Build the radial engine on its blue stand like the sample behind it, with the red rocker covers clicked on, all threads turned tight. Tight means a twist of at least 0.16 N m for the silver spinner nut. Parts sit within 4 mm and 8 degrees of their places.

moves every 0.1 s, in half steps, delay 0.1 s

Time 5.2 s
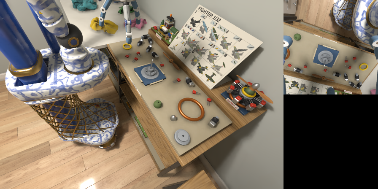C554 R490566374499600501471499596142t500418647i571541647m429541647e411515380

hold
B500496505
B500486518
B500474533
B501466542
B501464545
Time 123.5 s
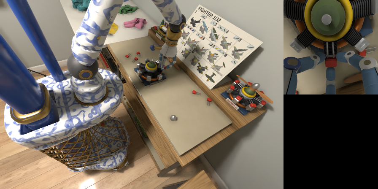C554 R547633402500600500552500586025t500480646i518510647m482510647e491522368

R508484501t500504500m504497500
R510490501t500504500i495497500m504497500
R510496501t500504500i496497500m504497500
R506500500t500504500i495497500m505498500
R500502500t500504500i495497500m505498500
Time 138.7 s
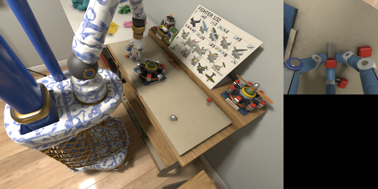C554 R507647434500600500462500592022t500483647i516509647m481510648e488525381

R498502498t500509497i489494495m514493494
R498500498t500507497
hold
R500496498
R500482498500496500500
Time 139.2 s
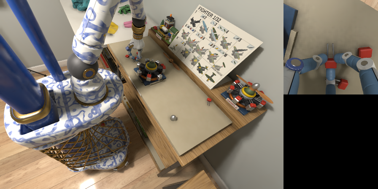C554 R507647433500600500462500592018t500484646i514507646m483509646e488525381

R502464498500488500500
R511446491498466500500
R521438484498446500500
R530444476500434500500
R538456471500430500500
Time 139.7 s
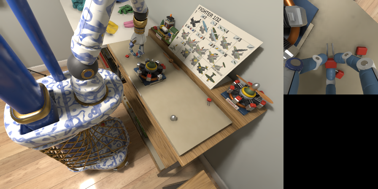C554 R509636431500600499441500581018t500484646i514507646m484509647e485521374

R547468463500430500500
R551480460498434502500i489496495m511493494
R547494465498450500500
R536506473500470500500
R519506483500486500500
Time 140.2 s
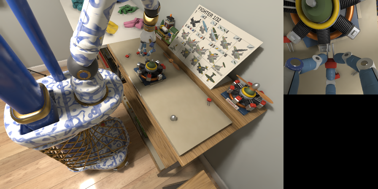C554 R521629422499600500406500533018t500484646i514507646m484509647e487519365

hold
hold
hold
R500502498500504500500
R502502496500506500500
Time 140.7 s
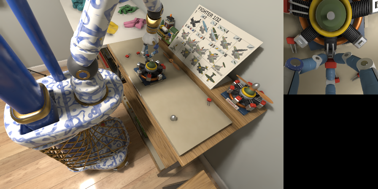C554 R523630420499600500404500527018t500484646i514507646m484509647e488520364

R502502496500506500500
R502504496500506500500
R500508498
R500514500
R500516500
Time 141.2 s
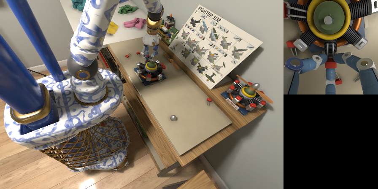C554 R524631419499600500405499532018t500484646i514507646m484509647e488520364

R500512500
R500506500
hold
hold
Rt500505498i492497497m509495496
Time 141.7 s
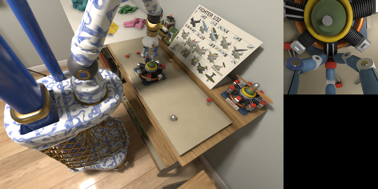C554 R524633419499600500405500532018t500484646i514507646m484509646e490521365

Rt500502499i497499499m503498499
Rt500499500i501500500m499500500
Rt500499500i501501500m499501500
Rt500498500i501501500m499501500
Rt500498500i501501500m499501500
hold
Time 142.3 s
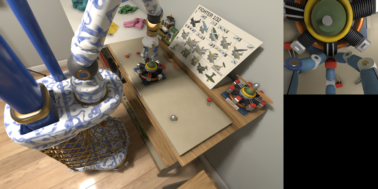C554 R524633419499600500405500532022t500482646i516508646m482510647e490521365

hold
Ri501501500
R500492498t500499500i502501500
R500482500t500502500i498499500m503499499
R498480506t500504500i496498500m505498499
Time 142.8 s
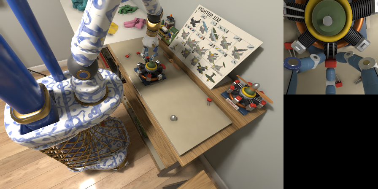C554 R524632419499600500405499532025t500480646i517509646m481510647e490521365

R497484512m505498500
R497492512t500504500i496498500m504498500
R497498510t500504500i496498500m504498500
Rt500504500i496498500m504497500
Rt500504500i496498500m504497500
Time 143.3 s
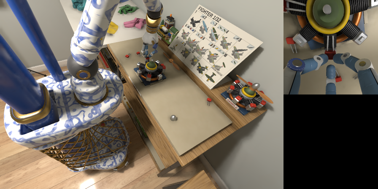C554 R523630422499600500405499532013t500486646i512507646m487508646e488520365

R500502500t500504500i496498500m504497500
R500506498t500504500i496498500m504498500
R502510494t500504500i496498500m505498500
R503512490t500504500i496498500m505498500
R503518486t500501500i500499500m502499499
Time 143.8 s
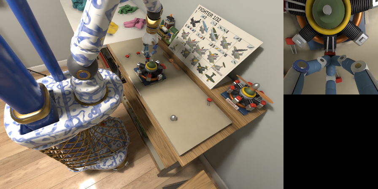C554 R523631421499600500405500532001t500492646i506505646m492505647e489520365

R503522486t500504498i495495497m508495495
R503528484t500507496i491491494m514492491
R503530484t500509496i488490493m518490489
R503530484i489489493
hold
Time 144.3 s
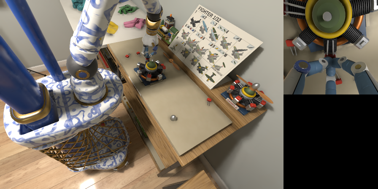C554 R524631420500600501405500531000t500496644i503506645m490506648e489520365

hold
R500520494
R500510502
R497500508
R495488512t500507496i489490493
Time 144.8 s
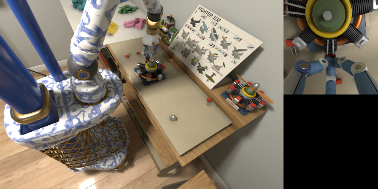C554 R524631421499600500405499532000t500496645i503506645m492505648e489520365

R491478511t500501497i496494495m509495493
R483474513500498500500t500489500i508501499m496503497
R460488523500492500500t500481501i517507501m487509499
R437508536500484500500t500483502i517508502m486510501
R423526544500476500500
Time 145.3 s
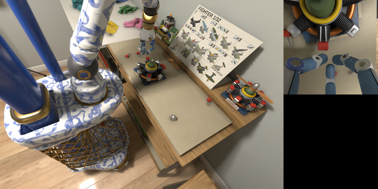C554 R517627425500600500404500528018t500481646i513508646m486508645e486519366

R416538548500470500500
R418546546500472500500m498501500
R425548543500476500500
R441542534500482502500
R460532521502490502500
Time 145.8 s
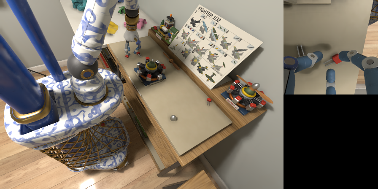C554 R496639437500600499400500504035t500475647i522513647m478513647e487522376

R481516511
R494504502
R500500500
hold
R500502500
R500510500
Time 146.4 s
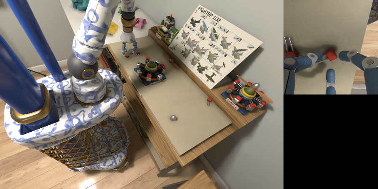C554 R492642439499600500400499501035t500475647i522513647m478513647e488524380

R500520500500498500500
R500524500
R500522500t500503500i497498500m503499500
R500514500t500506500i495497500m505497500
hold
